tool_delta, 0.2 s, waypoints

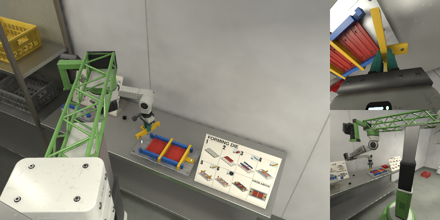R -132 1353 1383, 0 100 0, -66 0 75, 16. Base. Camera 1475, -1 65 76, 100 1 0

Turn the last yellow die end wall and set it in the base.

R514485499500500483484
